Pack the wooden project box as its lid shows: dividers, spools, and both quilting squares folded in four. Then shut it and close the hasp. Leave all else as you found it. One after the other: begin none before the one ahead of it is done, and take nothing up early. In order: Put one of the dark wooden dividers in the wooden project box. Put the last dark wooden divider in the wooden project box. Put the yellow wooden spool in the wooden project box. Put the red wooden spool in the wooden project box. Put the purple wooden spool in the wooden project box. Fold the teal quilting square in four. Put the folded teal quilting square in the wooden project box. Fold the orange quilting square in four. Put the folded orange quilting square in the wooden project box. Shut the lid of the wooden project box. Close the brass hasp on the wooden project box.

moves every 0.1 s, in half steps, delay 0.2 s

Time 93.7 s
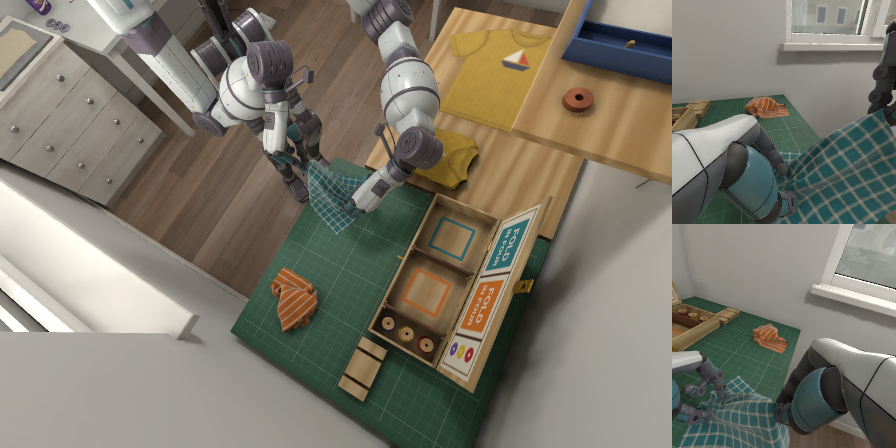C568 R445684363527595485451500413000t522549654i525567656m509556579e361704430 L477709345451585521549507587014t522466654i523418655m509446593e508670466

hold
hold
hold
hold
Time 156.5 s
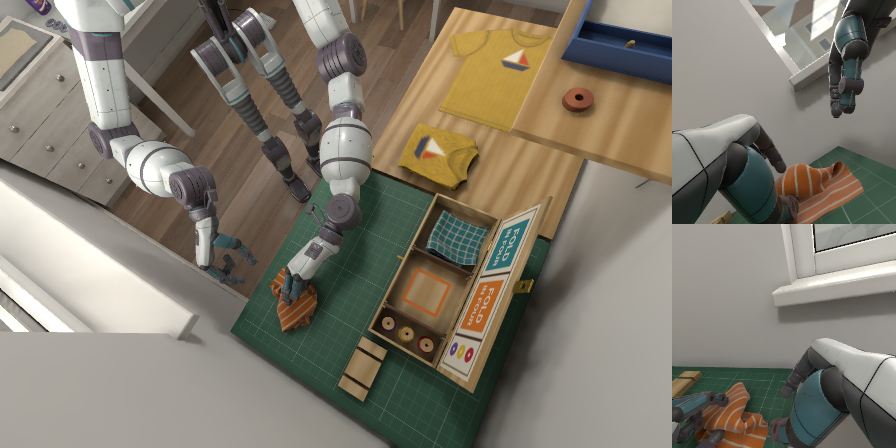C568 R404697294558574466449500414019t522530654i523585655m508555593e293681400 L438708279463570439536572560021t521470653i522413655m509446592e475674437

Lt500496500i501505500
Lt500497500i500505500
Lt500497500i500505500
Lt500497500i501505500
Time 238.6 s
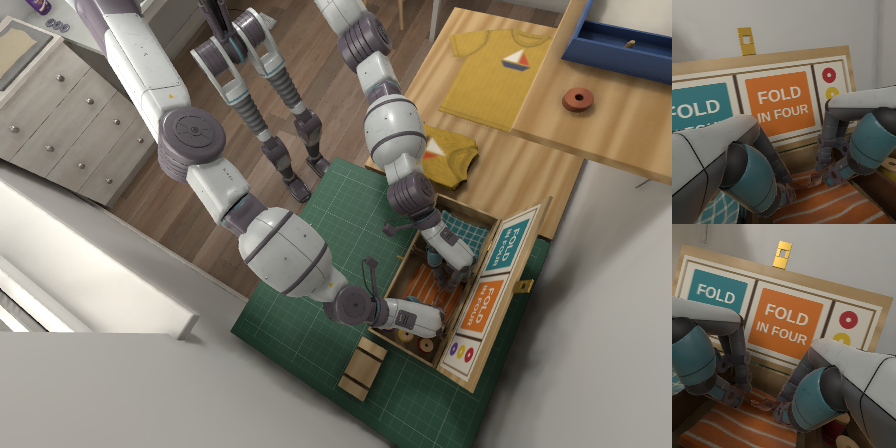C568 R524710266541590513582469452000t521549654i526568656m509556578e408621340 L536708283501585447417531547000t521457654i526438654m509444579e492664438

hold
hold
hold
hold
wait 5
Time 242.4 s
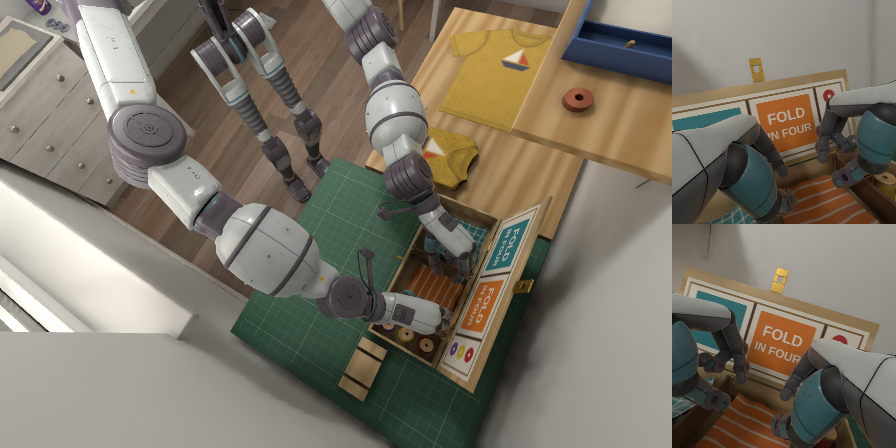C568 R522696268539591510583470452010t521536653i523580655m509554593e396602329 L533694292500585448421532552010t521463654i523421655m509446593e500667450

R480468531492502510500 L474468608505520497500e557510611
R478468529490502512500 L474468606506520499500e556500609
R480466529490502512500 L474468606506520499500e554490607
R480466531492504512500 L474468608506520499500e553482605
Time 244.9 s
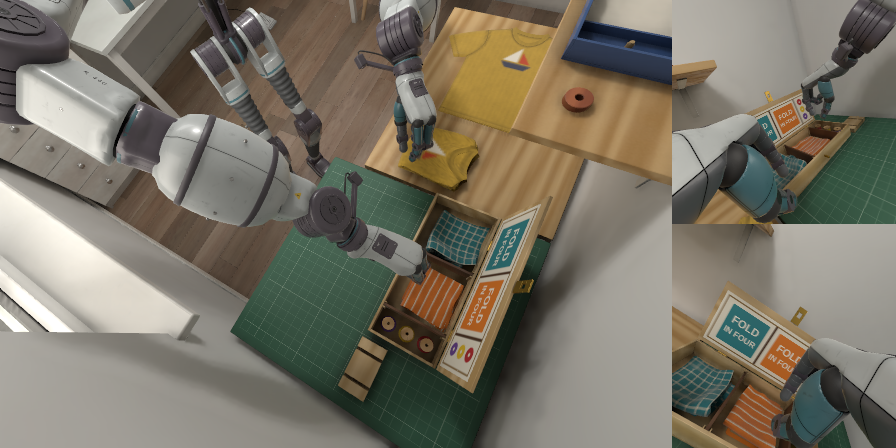C568 R509675287518598490585479452010t521536653i523580655m509554593e390556329 L516674360488590459451531582010t521463654i523421655m509446593e529658515

R537416480490500484500e445540475
R545408474490500482500e459536482
R553414470490500482500e490524492
R572438462493500485500
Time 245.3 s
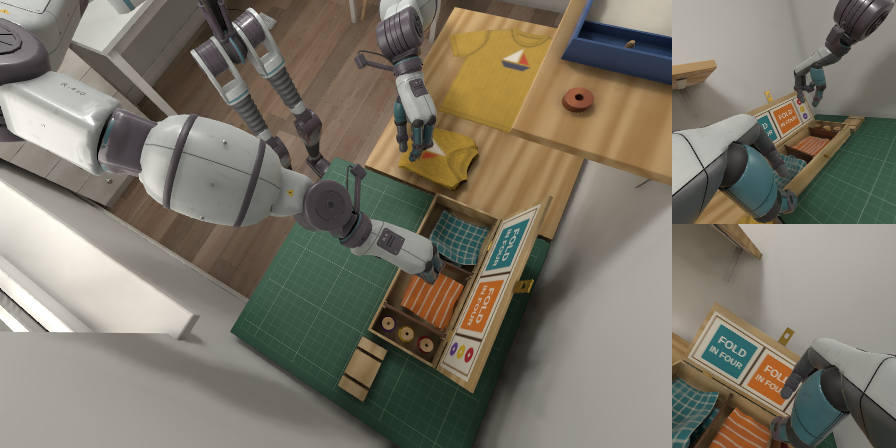C568 R516659283528595483582468453015t521533653i523583655m509554593e381562325 L516674360488590459451531582010t521463654i523421655m509446593e529658515

R587472457496500491500
R598496450
R593506449
R566504465
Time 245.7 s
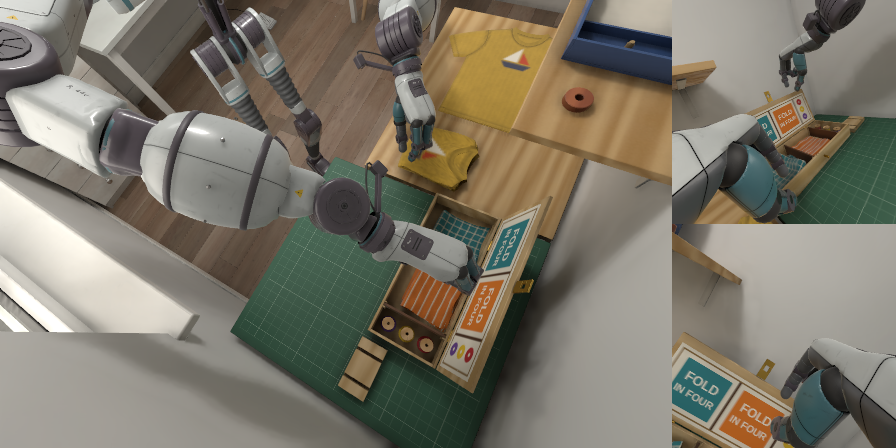C568 R531648274536591480579459455015t521533653i523583655m509554593e395564329 L516674360488590459451531582010t521463654i523421655m509446593e529658515

R535498482
R514498489
R510502490
R516504490
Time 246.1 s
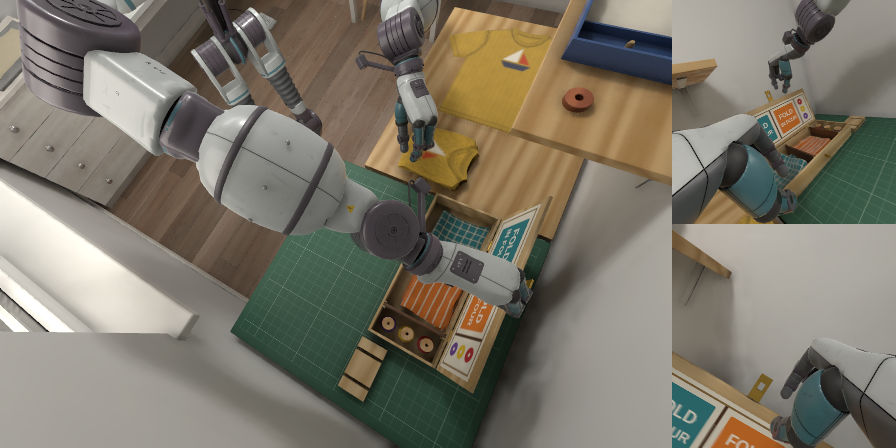C568 R544649268536591480579459455015t521533653i523583655m509554593e411564337 L517674360488590459451531582010t521463654i523421655m509446593e529658515

R519506492
R519504494e521512512
R520502496498500498500e513526501
R524500497e493556485
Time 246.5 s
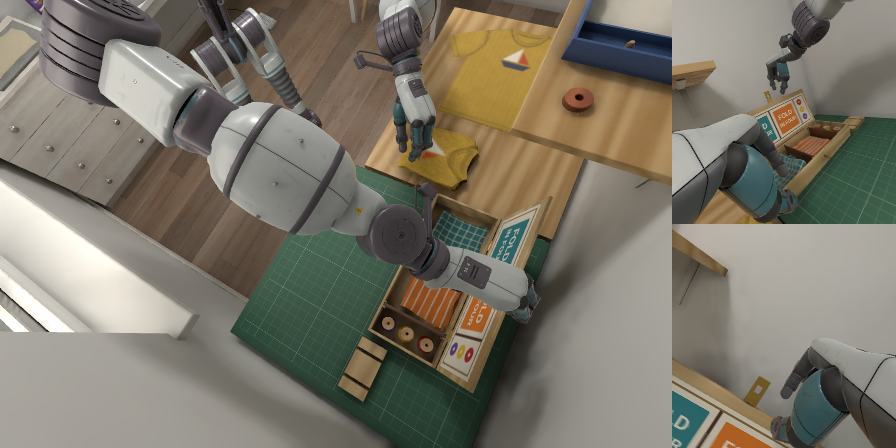C568 R546650266536591480579458455015t521533653i523583655m509554593e416565340 L516674360488590459451531582010t521463654i523421655m509446593e529658515

R517502492e473582471
R505520485e472584473
R499540486500500500500e487568486
R498556498e495556495
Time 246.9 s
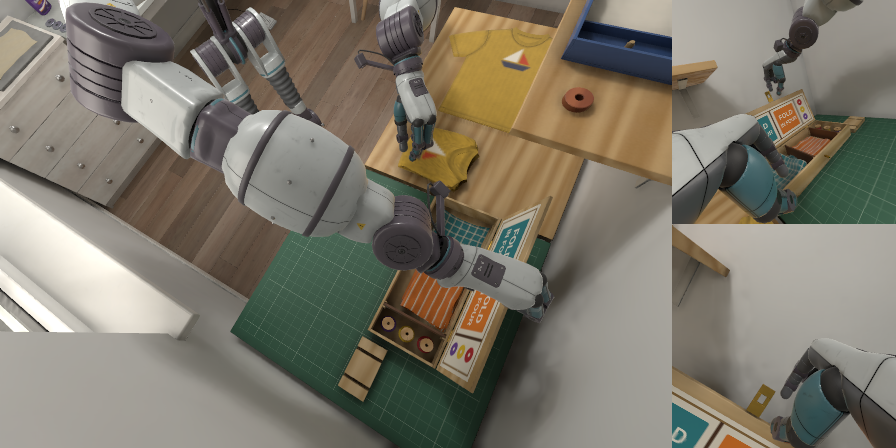C568 R550650265536591479579458455015t521533653i523583655m509554593e413578336 L516674360488590459451531582010t521463654i523421655m509446593e529657516

R495556503e493548495
R493548504e489544494
R491546504e487546495
R494530501e491532496
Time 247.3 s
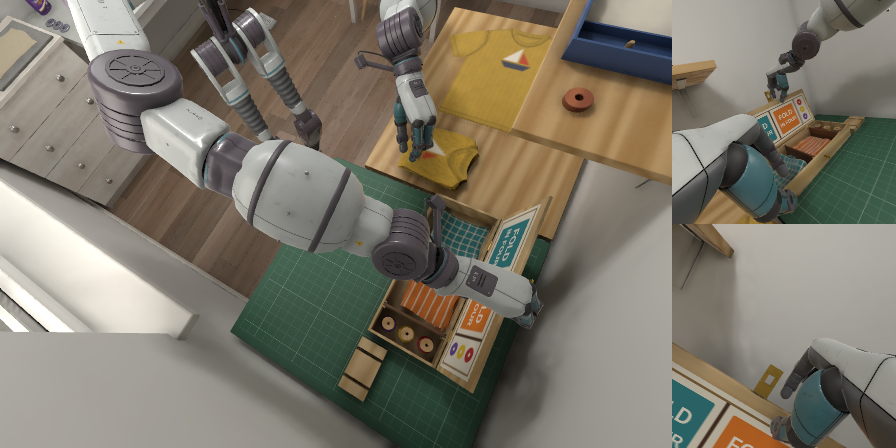C568 R549660265536591479579458455015t521533653i523583655m509554593e411589335 L517673360488590459451531582010t521463654i523421655m509446593e529658515

Re496512499
hold
hold
R495498505
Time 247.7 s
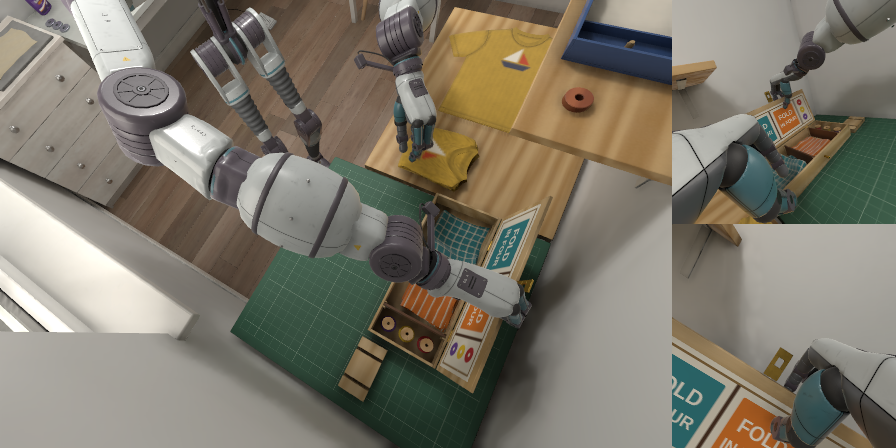C568 R548666265536591479579458455015t521533653i523583655m509554593e410593334 L516674360488590459451531582010t521463654i523421655m509446593e529658515

R489500506
R483500506
R481498508
R478498513i499499500
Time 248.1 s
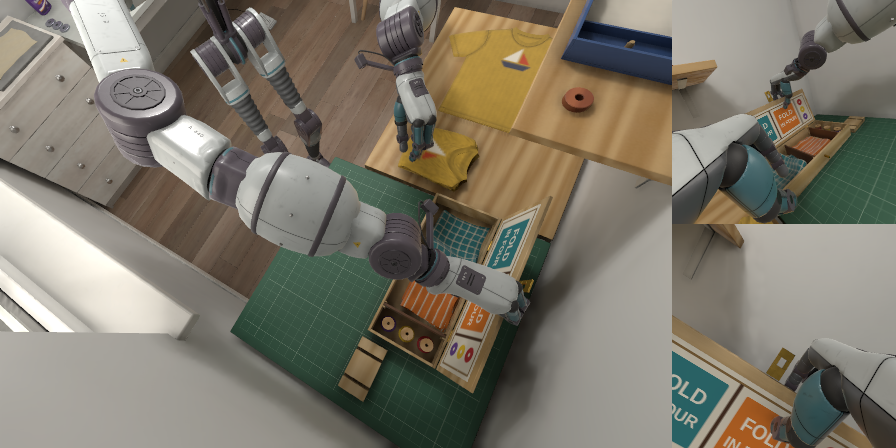C568 R547666266536591479579458455015t521533653i523584655m509554593e406593332 L516674360488590459451531582010t521463654i523421655m509446593e529658515

R475498516
R469502519
R463502520
R458506521
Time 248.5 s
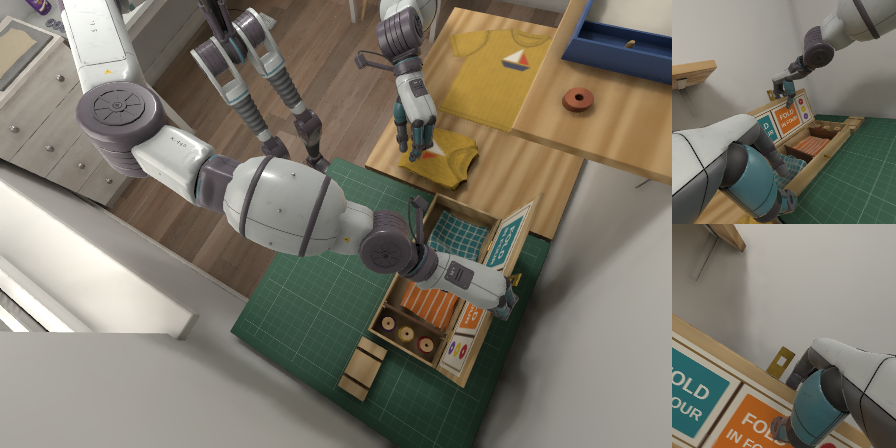C568 R542665269536591478579458455015t521533653i523583655m509554593e397595329 L516674360488590459451531582010t521463654i523421655m509446593e529658515

R456506524e441510482
R453514527e439514483
R451518529e437522485
R449528529499500496500e432540488
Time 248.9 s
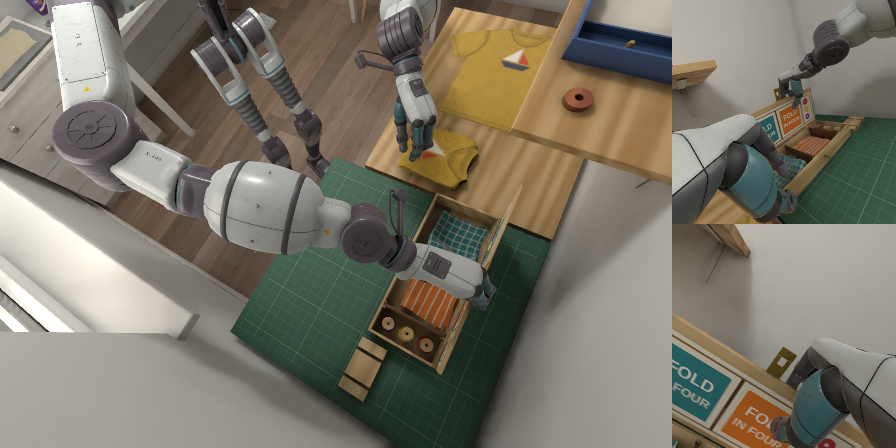C568 R533666274536591478579458455015t521533653i523583655m509554593e384599325 L516674360488590459451531582010t521463654i523421655m509446593e529658515

R451526529496500491500e427558495
R451532527492498483500e421586505
R453534527489498476500e417606514
R454540524486500472500t500501500e421614523
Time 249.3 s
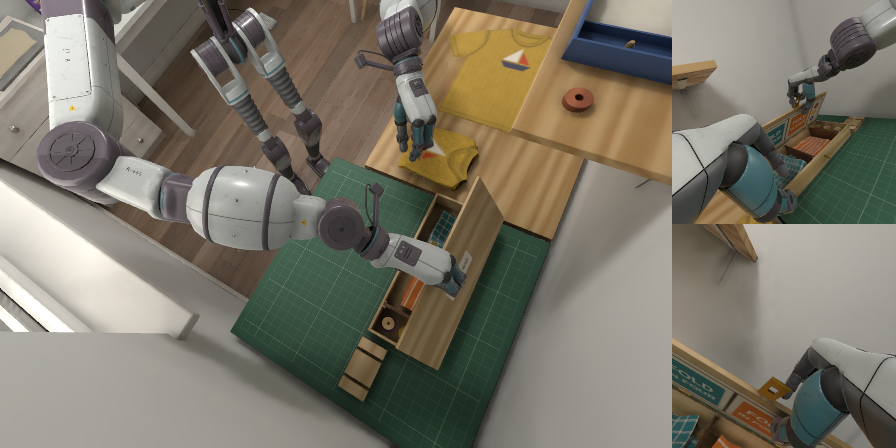C568 R522671280540588476577453456016t521532653i523583655m509554593e369611323 L516674360488590459451531582010t521463654i523421655m509446593e529657516

R456542524486500472500e430618534
R464542522486500472500e439622548
R469542519486500474500
R471544517487500478500t500502500
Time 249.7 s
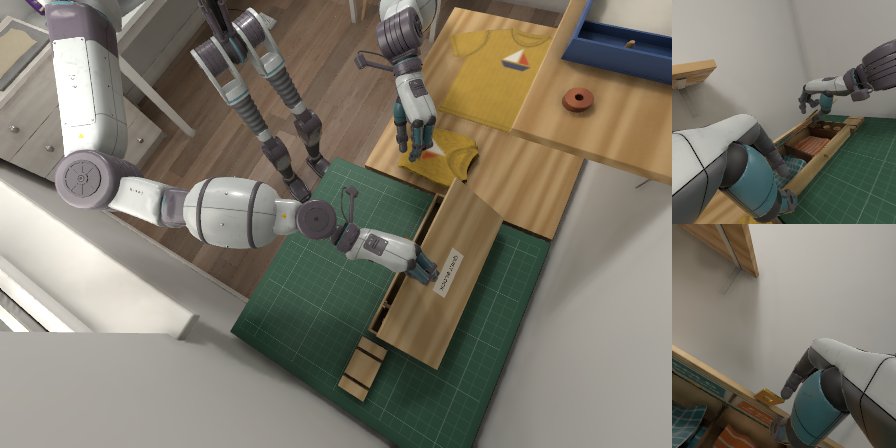C568 R513679285555577468567436462017t521532653i523583655m509554593e354634330 L516674360488590459451531582010t521463654i523421655m509446593e529658515

R472544514490500482500
R476544513493500487500
R480542511496500493500t500503500
R482538510
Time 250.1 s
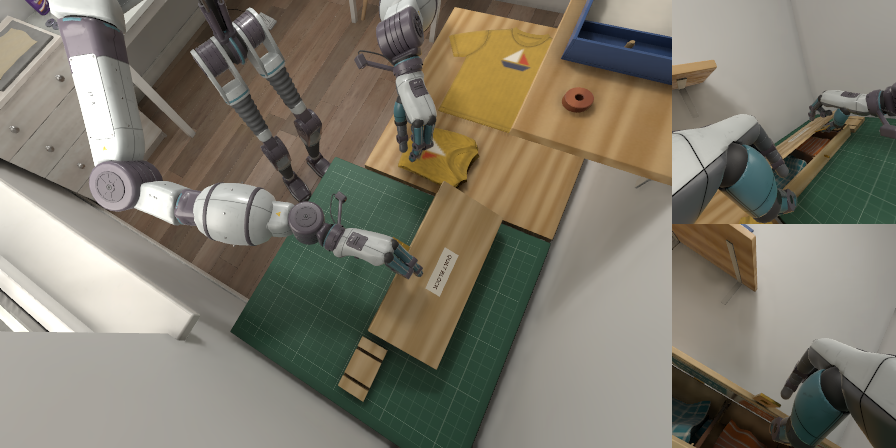C568 R508687288565566463558425467016t521532653i523583655m509554593e347656343 L516674360488590459451531582010t521463654i523421655m509446593e529658516

R484532510
R486526509e489520517
R487522507
R489522506
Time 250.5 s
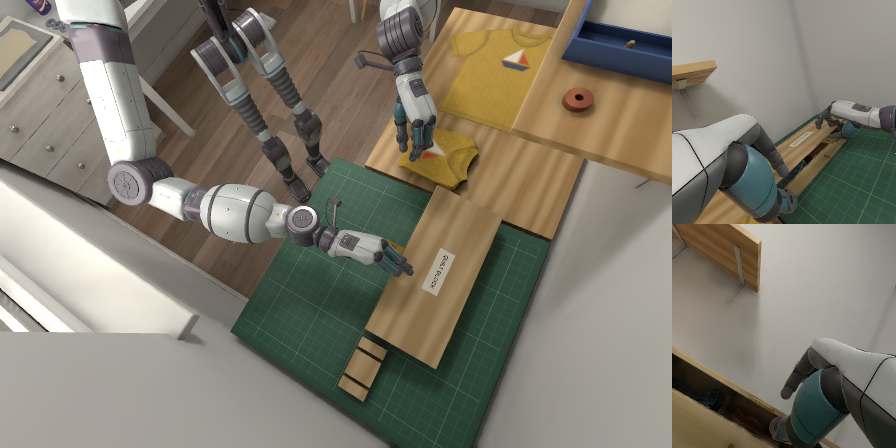C568 R504694290566565462556424468015t521533654i523583655m509554593e345663349 L516674360488590459451531582010t521463654i523421655m509446593e529658515

R493522506
R495518503t501502499
R497518503
R498520502
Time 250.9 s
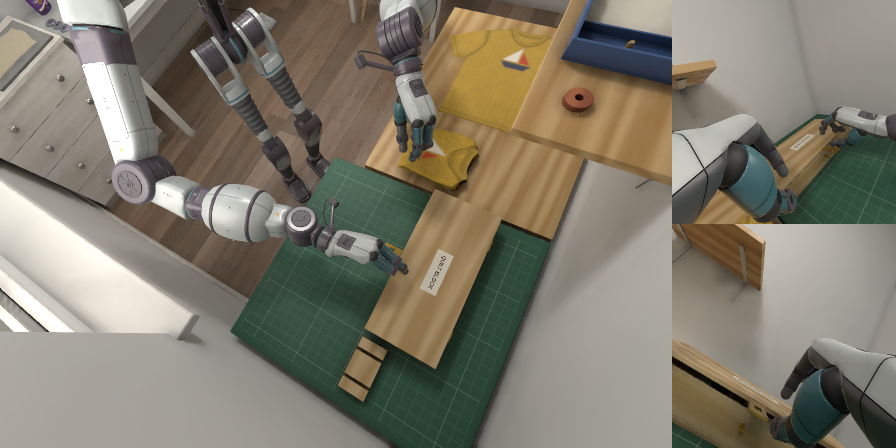C568 R502698291566564462556424468015t521533654i523583655m509554593e344667352 L516674360488590459451531582010t521463654i523421655m509446593e529658515

R500514500t500499500
hold
hold
Rt500499500
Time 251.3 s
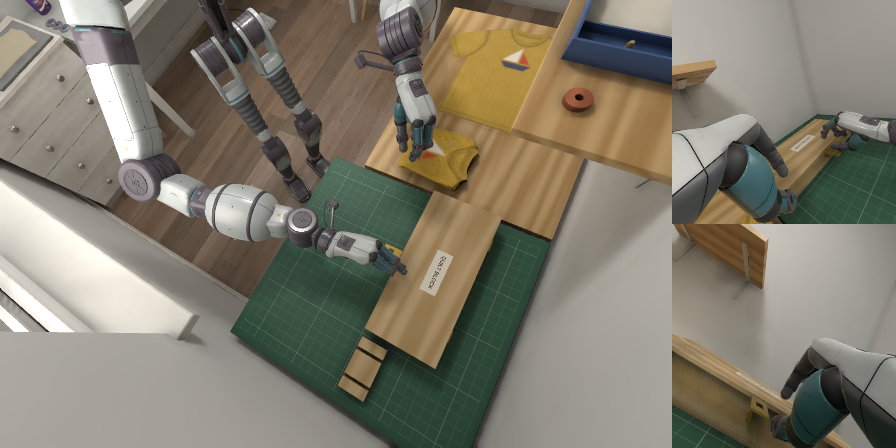C568 R502702292566564462556424468014t522534653i523583655m509554593e344670355 L516674360488590459451531582010t521463654i523421655m509446593e529658515

R500500500
hold
hold
R500500498
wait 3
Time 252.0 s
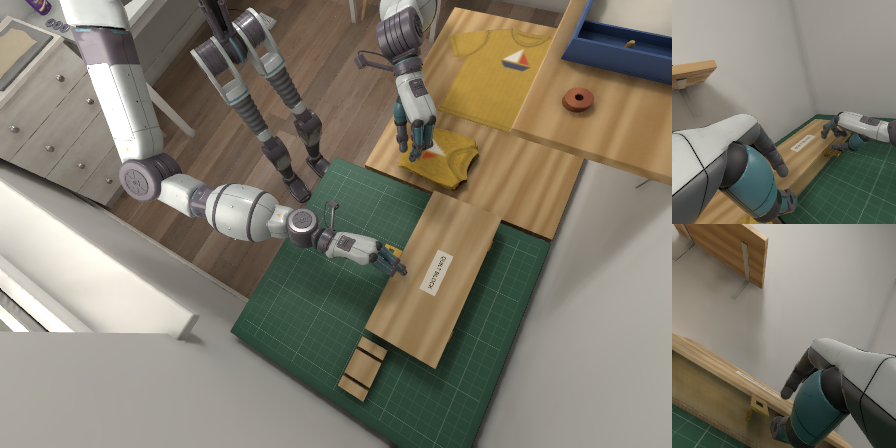C568 R501702291566564462556424468015t522533653i523583655m509554593e344670355 L516674360488590459451531582010t521463654i523421655m509446593e529658515

R493492504t500496500i500504500
R486484509t500492500i499507500
R483466514t500490500i499510500
R488456521t500490500i499509500e472458465
R502456526i499506500e485458467
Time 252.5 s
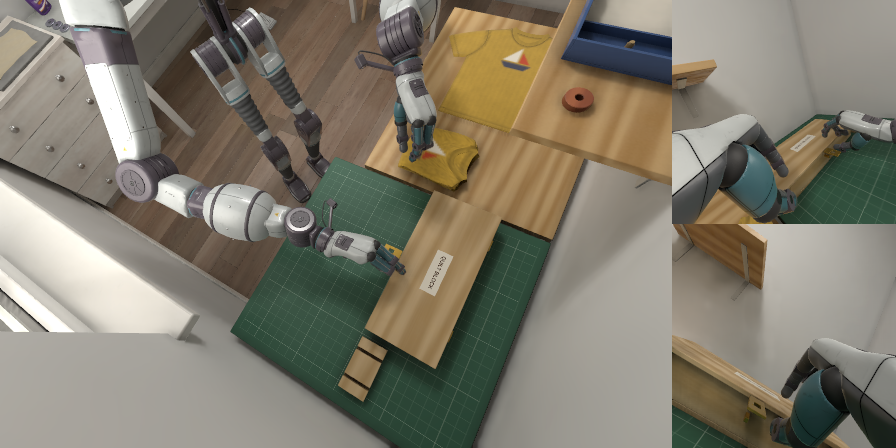C568 R500699292566564462556423468023t521528653i522588655m509554593e340667352 L516674360488590459451531582010t521463654i523421655m509446593e529658515

R516466535e501470475
R525482538e512486487
R523494530
R514508519
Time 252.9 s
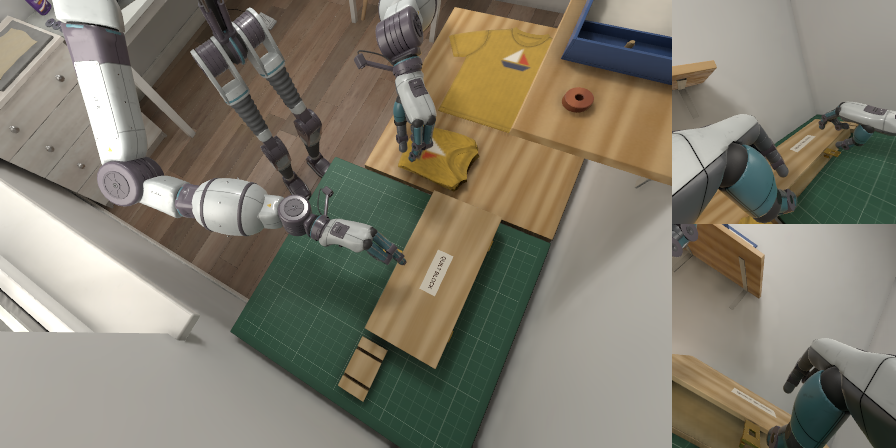C568 R501691299566564462556423468034t521520653i521596655m509554593e339660347 L516674360488590459451531582010t521463654i523421655m509446593e529658516

R506516507
R501526504
R498532502
R500536500
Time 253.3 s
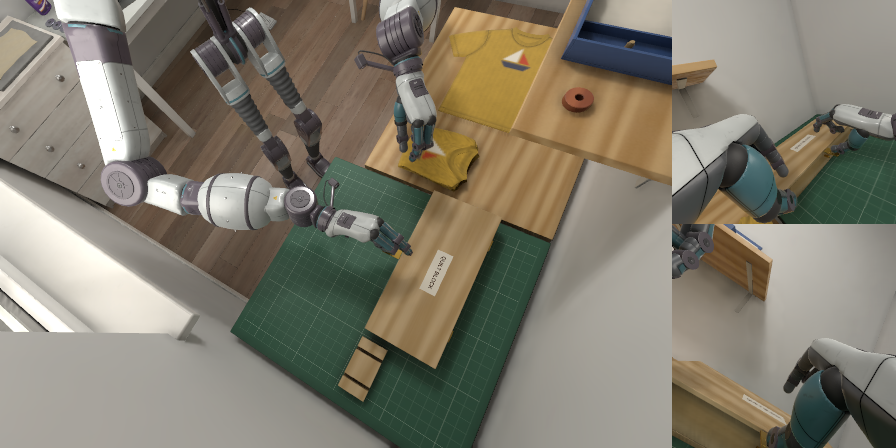C568 R503693302566564462556424468035t521520653i521596655m509554593e341663349 L516674360488590459451531582010t521463654i523421655m509446593e529658516

R503534497e510522518
R509530496
R513526493
R515522493
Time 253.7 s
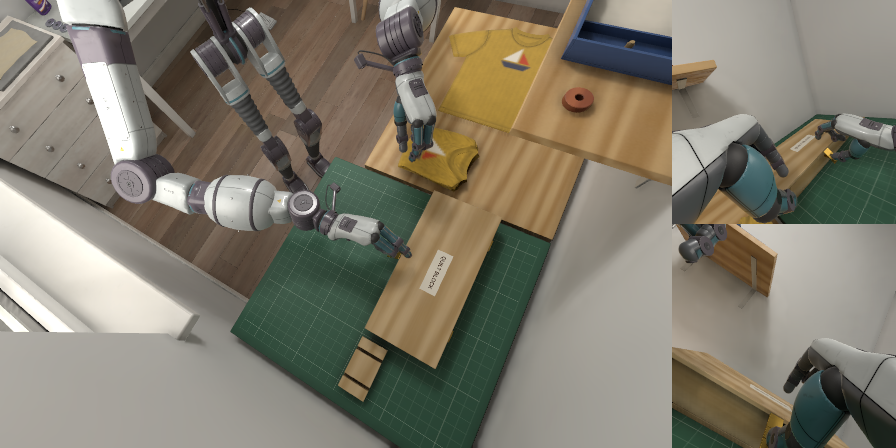C568 R504700302566564462556424468035t521520653i521596655m509554593e343668353 L516674360488590459451531582010t521463654i523421655m509446593e529658515

R516516490
R516512490
R515506493
R509502496
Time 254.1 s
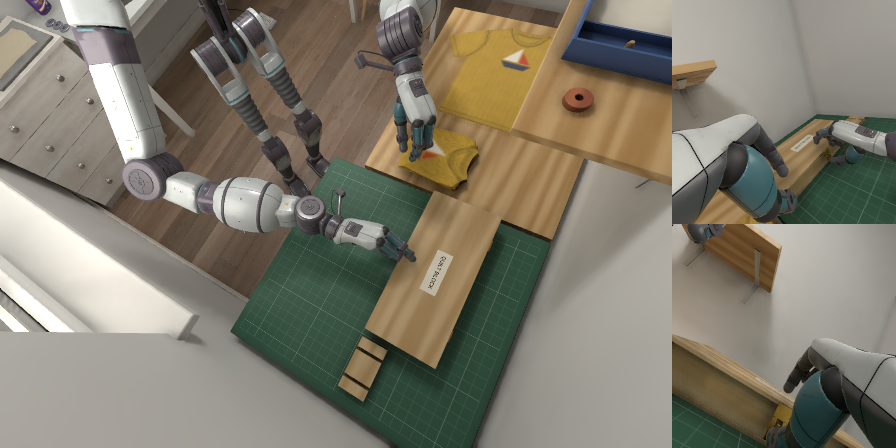C568 R507705300566565462556424468035t521520653i521596655m509554593e348671356 L516674360488590459451531582010t521463654i523421655m509446593e529658515

R503500497
hold
Rt500502501
R498500500t500501501i500502500
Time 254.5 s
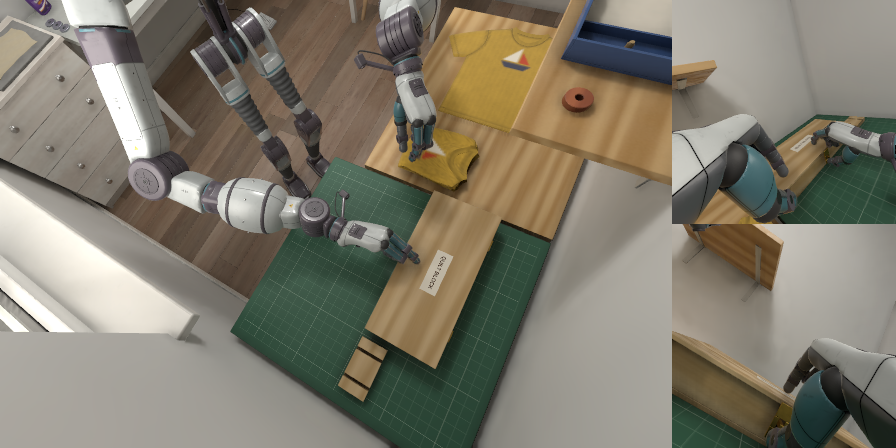C568 R508705299566565462556424468036t521518653i521596655m509554593e349671356 L516673360488590459451531582010t521463654i523421655m509446593e529658515

R482496510t500497501i500505500
R462486523500500500500t500492500i500508500e452484486
R443466531503500505500t500492499i500508500e431446456
R438444534507500513500i500505500e427410430
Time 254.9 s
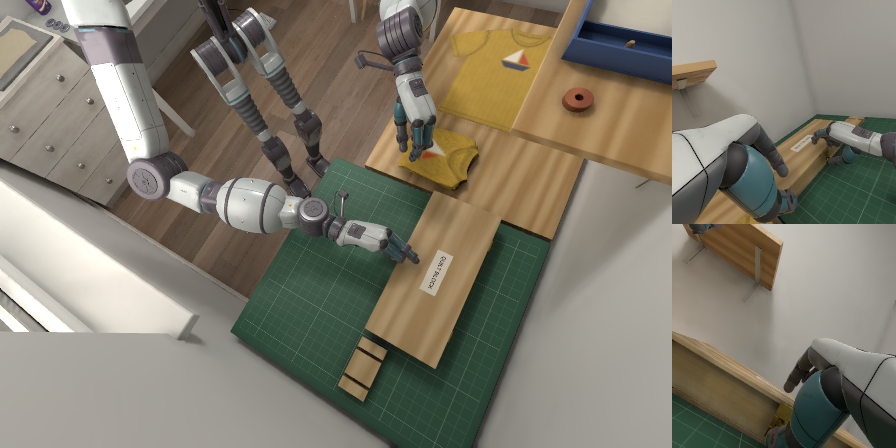C568 R506705301566565462556424468039t521517654i521599655m509554593e344670355 L517674360488590459451531582010t521463654i523421655m509446593e529658516

R445432530512500520500e441382415
R455432528516498525500e461368412
R461426521516498527500e472362420
R461426521517498529500e481366432
